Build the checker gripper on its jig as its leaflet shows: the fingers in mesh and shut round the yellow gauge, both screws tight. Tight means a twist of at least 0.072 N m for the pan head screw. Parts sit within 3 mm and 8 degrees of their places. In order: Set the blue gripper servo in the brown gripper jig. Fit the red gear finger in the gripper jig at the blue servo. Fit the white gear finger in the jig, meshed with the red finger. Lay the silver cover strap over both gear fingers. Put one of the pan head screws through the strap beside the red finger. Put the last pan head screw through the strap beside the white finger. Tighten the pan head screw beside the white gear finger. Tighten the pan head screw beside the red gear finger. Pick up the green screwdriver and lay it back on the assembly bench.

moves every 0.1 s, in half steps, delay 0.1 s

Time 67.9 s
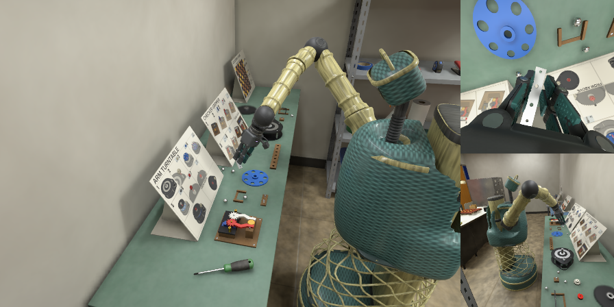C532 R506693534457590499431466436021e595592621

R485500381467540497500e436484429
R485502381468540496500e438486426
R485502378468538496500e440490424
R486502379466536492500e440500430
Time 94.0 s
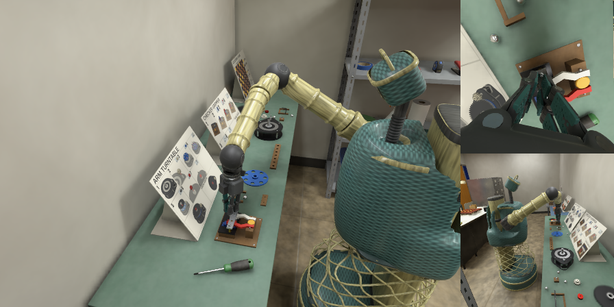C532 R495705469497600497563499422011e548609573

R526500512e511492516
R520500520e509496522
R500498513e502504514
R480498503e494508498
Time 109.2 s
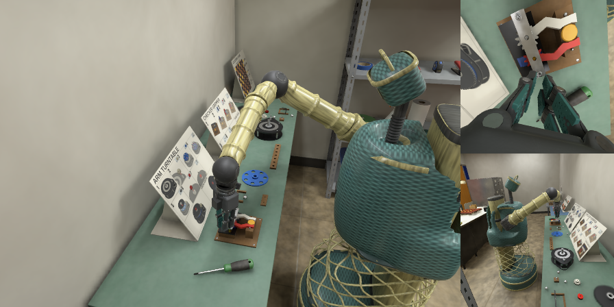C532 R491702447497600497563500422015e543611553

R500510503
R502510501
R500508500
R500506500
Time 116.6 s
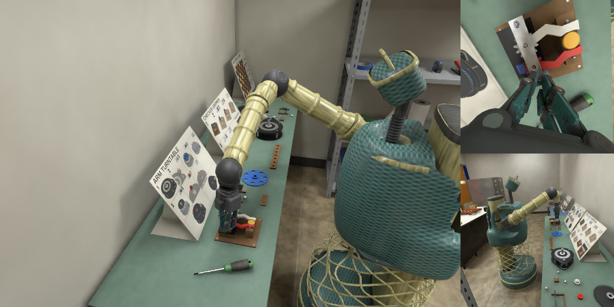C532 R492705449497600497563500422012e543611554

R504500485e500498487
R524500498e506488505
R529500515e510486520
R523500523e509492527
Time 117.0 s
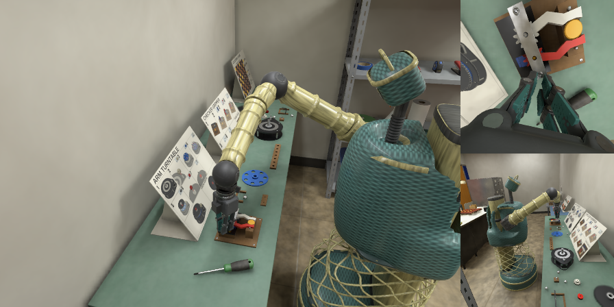C532 R491705447496600498563501422012e543611553

R501500516
R477500500
R472500484
R480500477
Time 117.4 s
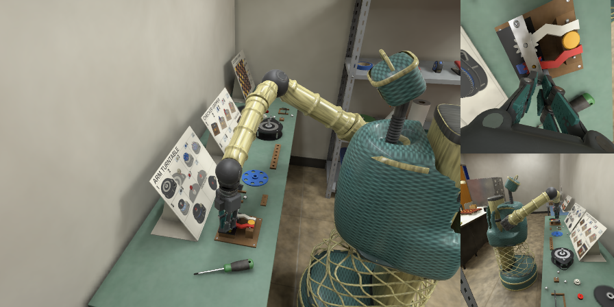C532 R492705449497600498563500422012e543611553

R504500485
R524500498e505492506
R529500515e507492523
R523500523e507494528
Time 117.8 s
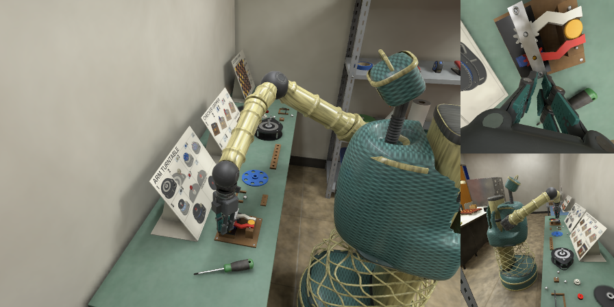C532 R491705447496600498563501422013e543611553

R501500516e501500516
R480500503e494508498
R480500490e494510488
R488502486
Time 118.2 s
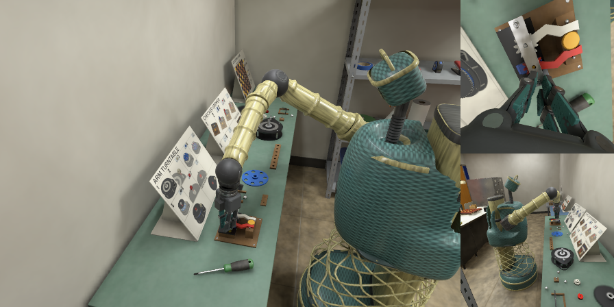C532 R492705448497600497563500422012e543612553

R497500490
hold
hold
R500500500
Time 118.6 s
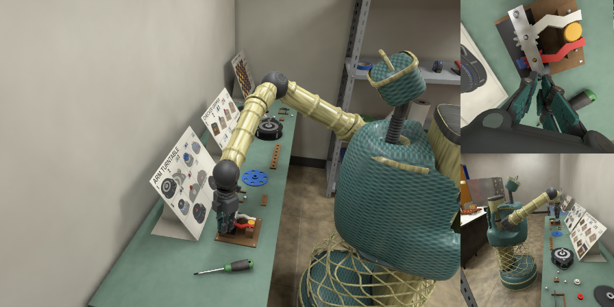C532 R491705447497600498563500422011e543612552

hold
hold
R500500500499500502504
hold
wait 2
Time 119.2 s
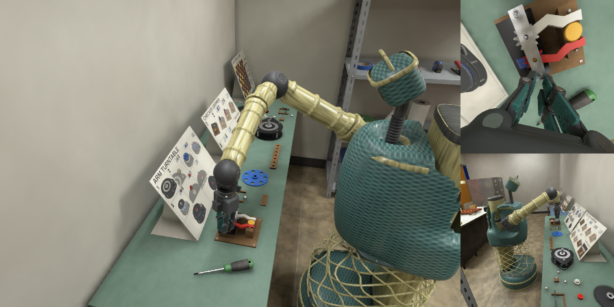C532 R491705447496600497563501422015e543612552

R500494500
R500484500
R500472500
R501466498
R501470498500500500540e503492502
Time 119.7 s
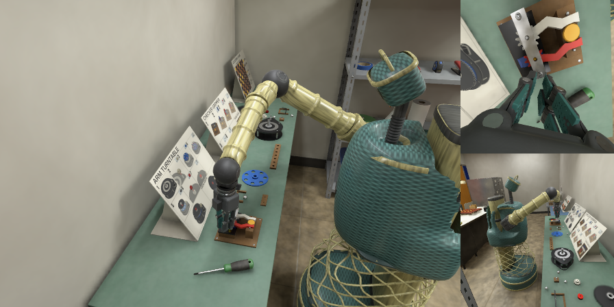C532 R491702447496600497563501422015e544610552

R500478500501500498540
R500488500501500498540
R500496500500500500524
hold
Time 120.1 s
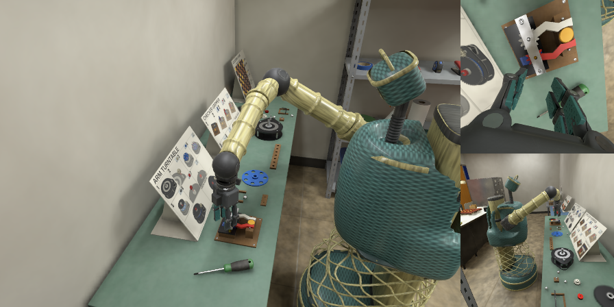C532 R491697447496600498563500422057e544608552

hold
hold
hold
B498500504
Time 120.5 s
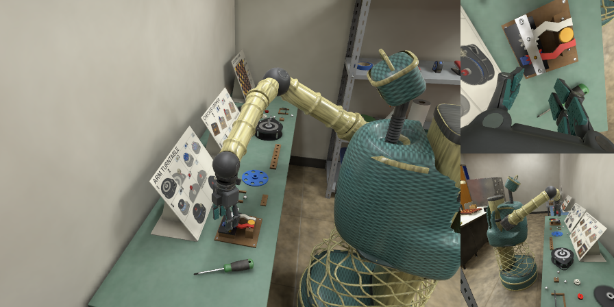C532 R491697447496600498563500422059e544608553

B493500516
B486500532
R502498494 B479499547
R502498494 B474499558
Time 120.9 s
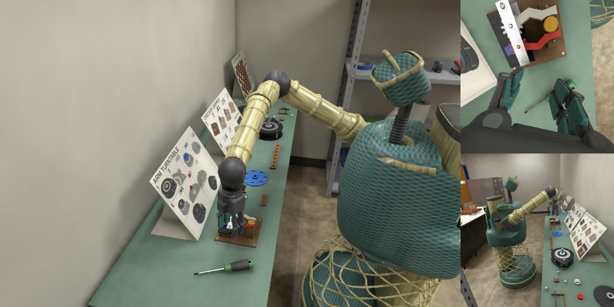C532 R500697430497600497570500428059e544608540

B472498563
B471498563
B473499558
B478499548
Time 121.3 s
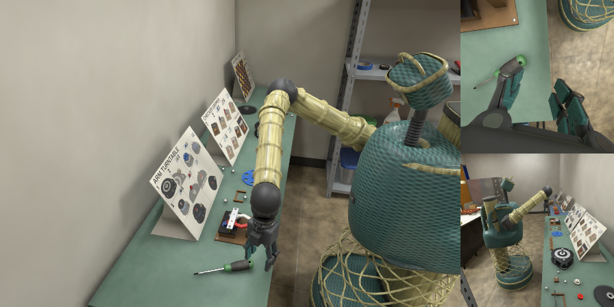C532 R525697399497600497582501443059e547608516

B484500537
B491500520
R498500503
R496500505
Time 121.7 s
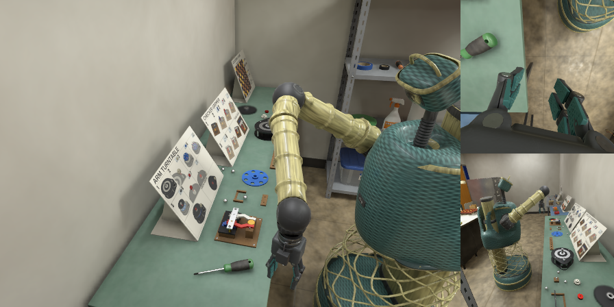C532 R535697390497600497585501448059e549608507

hold
hold
hold
hold
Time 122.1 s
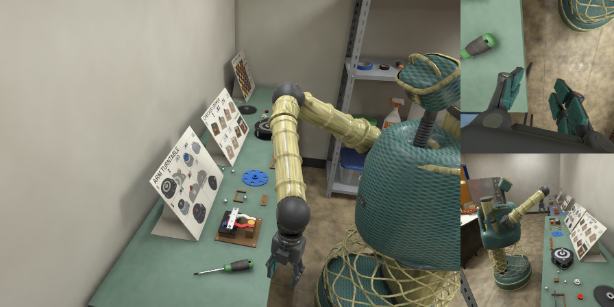C532 R535697390497600496586501448059e549608508

R490500510498506503500
R478500519495514506500
R467498530488524513500
R459498537479532517500
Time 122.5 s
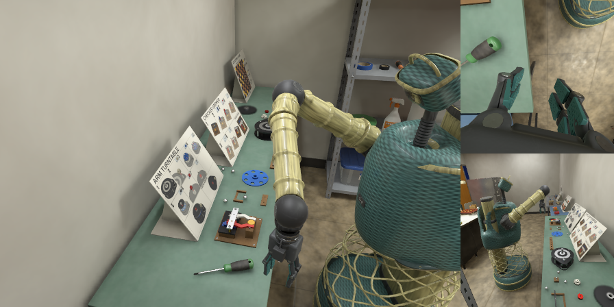C532 R530697394491599492580502440059e550605512

R453498545474542521500e521454561
R448498548473550522500e530450553
R443500552481554515500
R442500554490556507500
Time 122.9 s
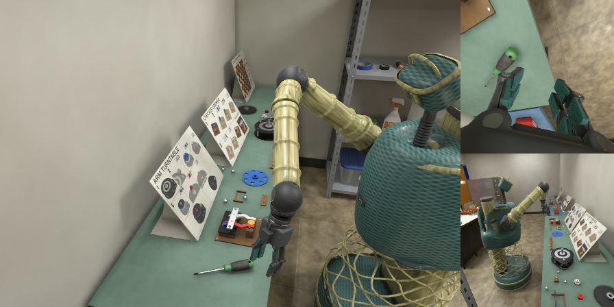C532 R519697404473595482554499416059e556595522

R443502552498554503500e525470494
R451506548504548501500e516482485
R460512540504536501500e508492486
R470518530502524501500e503498490
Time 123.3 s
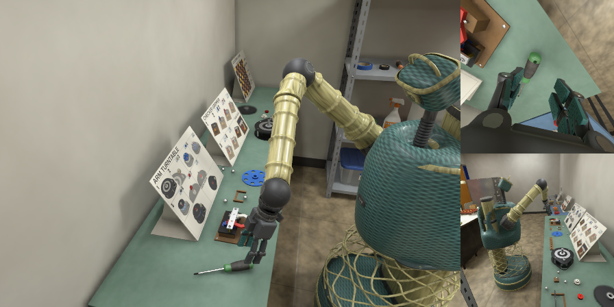C532 R508698414467594492522500402059e560590521

R482522517500514503500e500502490
R495520504
R501512498
hold
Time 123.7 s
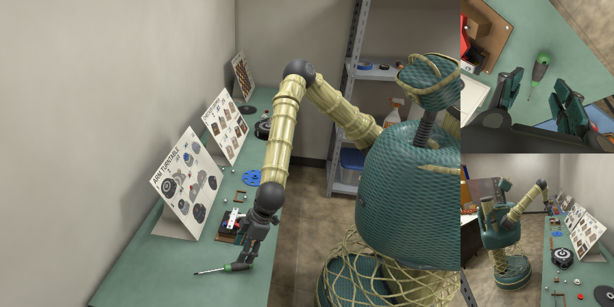C532 R506702416466594495515500401059e560591520

hold
hold
hold
R498512499
R498524499
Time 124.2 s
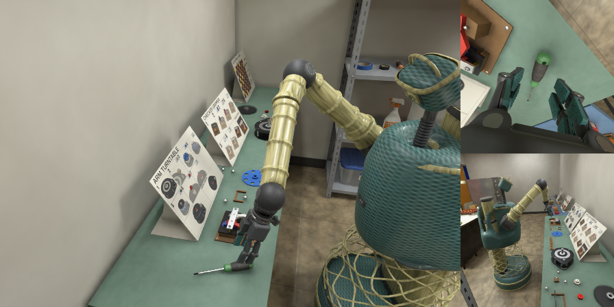C532 R506702416466594495515500401059e560591520

R497540498501500498500
R496550499e482524484
R496552499
R498544499500500500482
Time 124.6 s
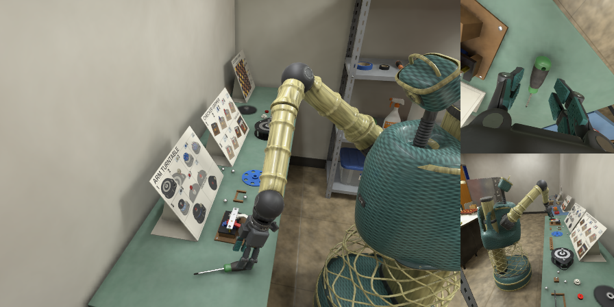C532 R505712416467594495515500401059e556595516

R501530498
R500518500
R499508502
hold
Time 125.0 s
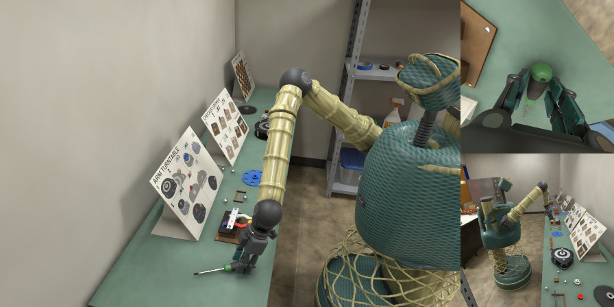C532 R505717416467594495516501401042e556597514

hold
R501500498500500500460
R501500498500500500460
R500500500500500500460
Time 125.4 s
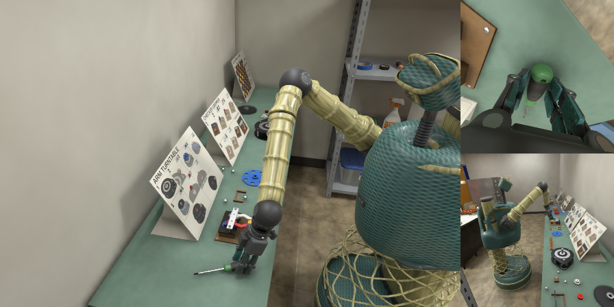C532 R505718416467594495516500401032e556597513

hold
hold
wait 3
R500482503500498500500
R500464510500492503500e506486525
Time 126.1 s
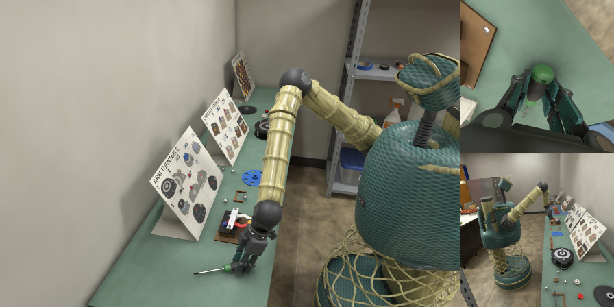C532 R505718416467594495516501401032e556596514

R495452536507476508500e512476550
R490452566515458514500e516468572
R484450591518446519500e521464594
R480450605521440521500e527464606
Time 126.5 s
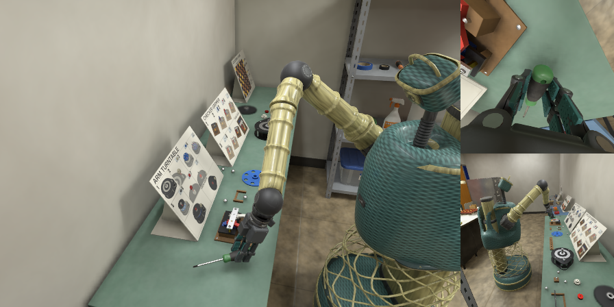C532 R504709423462592494533507406032e558592524

R475458612526438522500e529470607
R471462611530438523500e531476604
R466468605532438524500e531482594
R463468598532440524500e532484587
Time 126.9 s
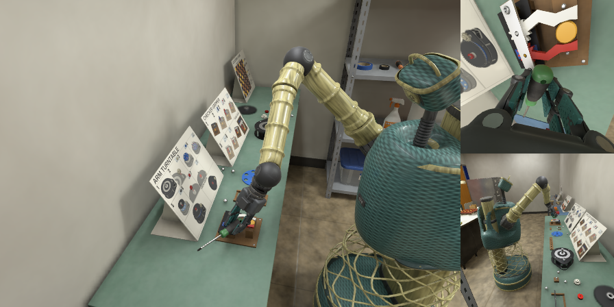C532 R498699450450586490571534438032e566585552

R459468590535442527500e533484573
R458466579537442528500e534486561
R459460564539444527500e535484549
R462454554539446527500
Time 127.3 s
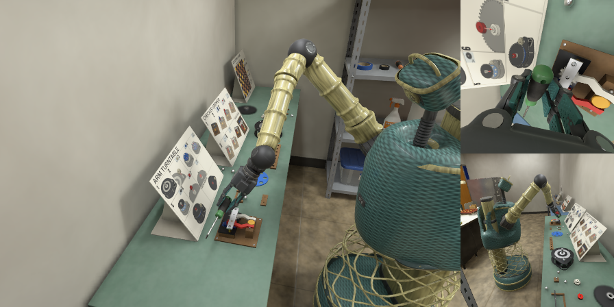C532 R490693466440579486580557479032e571583564

R467450543541448529500
R473446532544448528500
R481442518545450529500
R490440510545452529500e544466495
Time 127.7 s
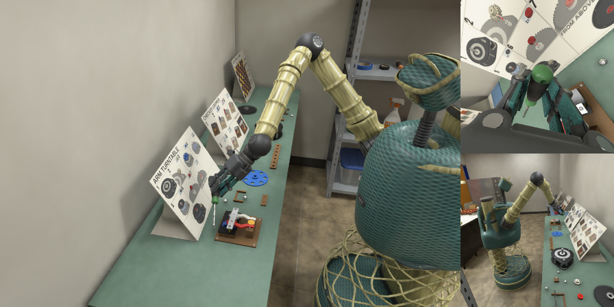C532 R482681477430569483561571536032e582575569

R500440503547454531500
R510442497549456532500
R521446489551458532500
R532450484551460532500
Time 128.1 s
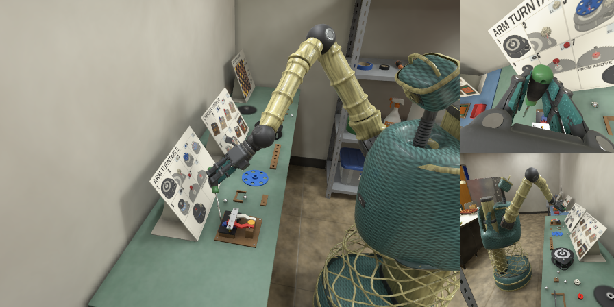C532 R483668477421558481526560576032e593567565

R543458483551462532500
R553466483551464532500
R558476484550468530500e539480492
R558488486545474527500e512500527
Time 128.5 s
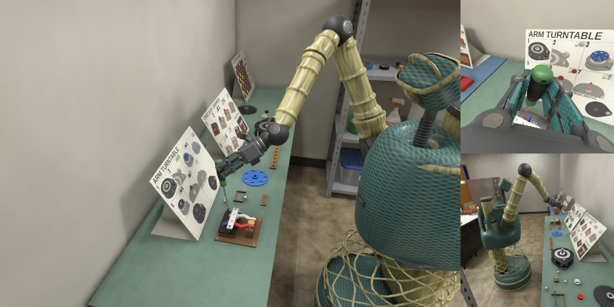C532 R491661474415548478494532595032e603560559

R551500496537480521500e493512540
R541508499528484516500e485516536
R525516497516490509500e475520529
R508520496e469522521
